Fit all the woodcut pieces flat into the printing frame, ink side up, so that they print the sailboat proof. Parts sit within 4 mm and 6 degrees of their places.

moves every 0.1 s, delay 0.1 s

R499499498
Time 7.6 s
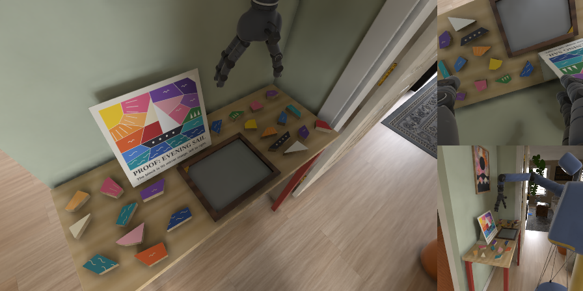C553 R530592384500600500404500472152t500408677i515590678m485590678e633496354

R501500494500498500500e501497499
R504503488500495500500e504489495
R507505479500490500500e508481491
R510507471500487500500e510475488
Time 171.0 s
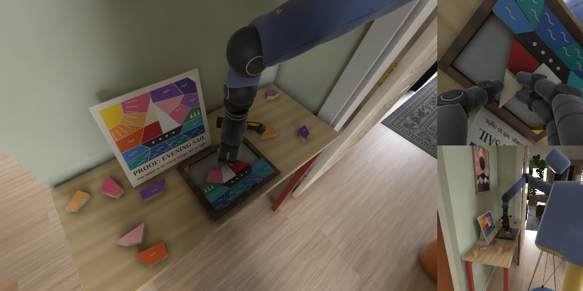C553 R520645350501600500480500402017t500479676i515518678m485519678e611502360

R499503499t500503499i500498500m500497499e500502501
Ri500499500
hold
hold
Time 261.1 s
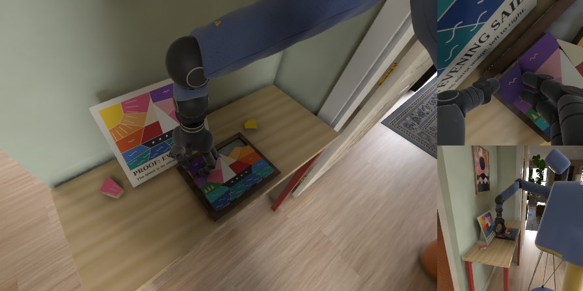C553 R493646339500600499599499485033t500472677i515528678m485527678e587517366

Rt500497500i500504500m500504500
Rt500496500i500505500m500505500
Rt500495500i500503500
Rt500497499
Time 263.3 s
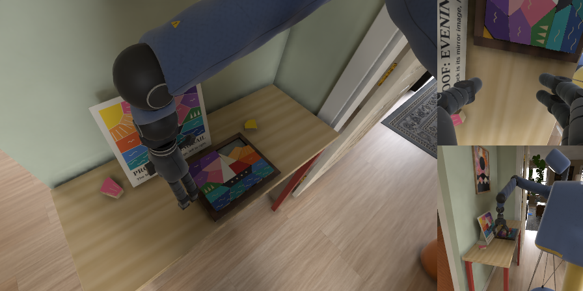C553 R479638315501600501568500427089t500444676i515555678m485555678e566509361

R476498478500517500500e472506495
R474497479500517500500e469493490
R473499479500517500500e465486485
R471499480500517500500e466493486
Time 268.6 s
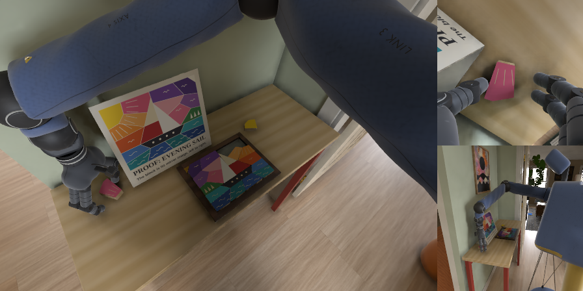C553 R429651315503600499473500404068t500454677i515545678m485545678e522524348

Rt500505500i500495500m500495500
Rt500505500i500495500m500495500
Rt500505500i500495500m500494500
Rt500505500i500495500m500494500
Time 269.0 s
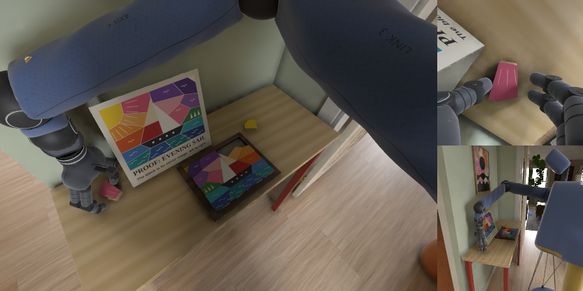C553 R429651315503600499473500404057t500460677i515539678m485540678e522524348

Rt500505500i500494500m500494500
Rt500505500i500494500m500494500
Rt500505500i500494500m500494500
Rt500505500i500494500m500494500
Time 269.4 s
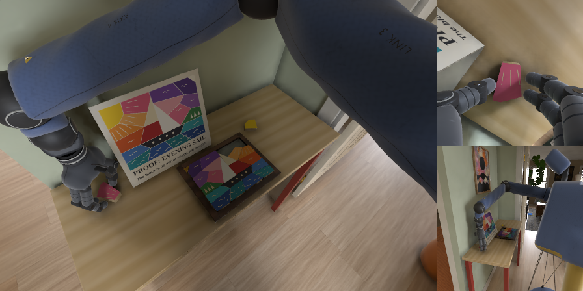C553 R429651315503600499473500404044t500466677i515533678m485532678e522524348

Rt500501500i500494500m500499500
Rt500499500i500494500
Ri500498500
Rt500505499i500499499m500495499
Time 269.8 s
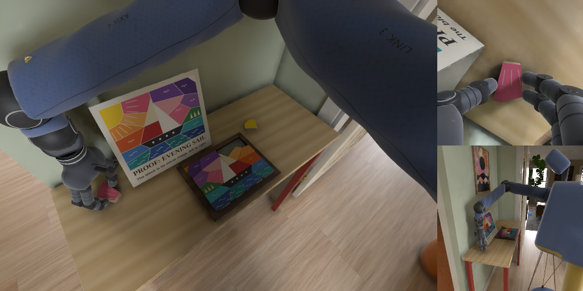C553 R429651315503600499473500404039t500467677i515526679m485531679e522524348

Rt500508498i500498499m500494498
hold
R500497498i500497499
R500495498
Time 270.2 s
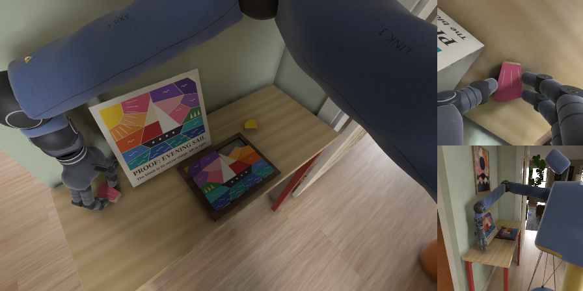C553 R429651315503600499473500404037t500469677i515526678m485530678e522524348

R500492498
R499488497
R496485492
R493483485
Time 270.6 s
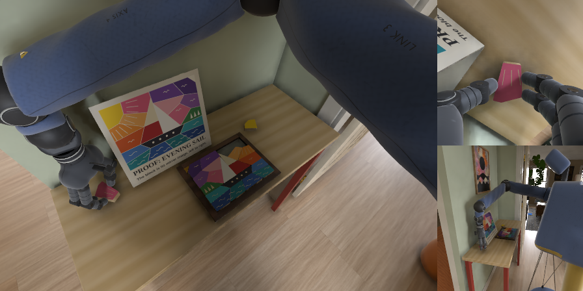C553 R429648314503600499473500404037t500469677i515526678m485530678e522522347

R495484477
R501486470
R512489469
R524491472e507481500
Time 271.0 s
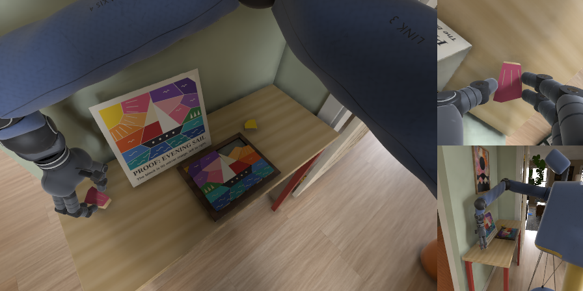C553 R428642305503600499473500404037t500469677i515526678m485530678e519519345

R535494481500499500500e515472502
R541496493500498500500e526481509
R545498502499497499500e534492516
R546499509499495499500e538496518
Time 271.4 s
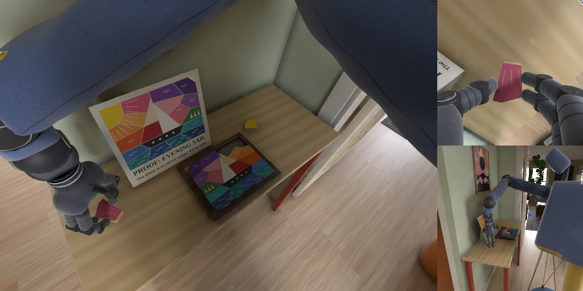C553 R442639297502600500474501403037t500469677i515526678m485530678e526510346

R545500514499493499500e540496517
R542501516500491499500e539497515
R539500517500490499500e538495513
R539500517500490499500e539494512
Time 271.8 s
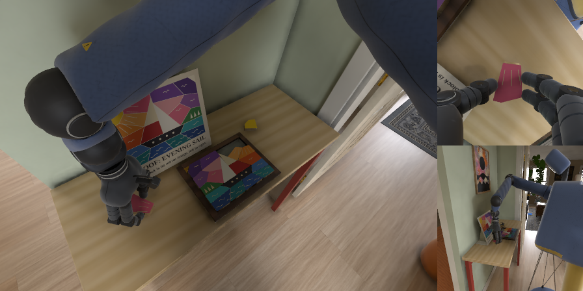C553 R461640303503600500485500401037t500469677i515526678m485530678e542508354

R538500518500489499500e540495511
R538500521500488499500e541495509
R537500523500488499500e542495508
R536499524500488499500e541495507
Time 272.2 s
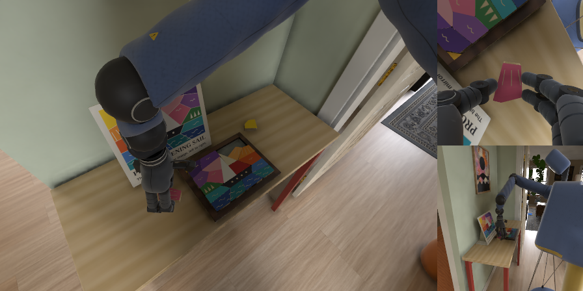C553 R479640312503600500502500400037t500469677i515526678m485530678e560505358

R535499525500487499500e541494505
R533497524500486499500e543503506
R533497526500485499500e546506506
R532498528500485500500e543501503
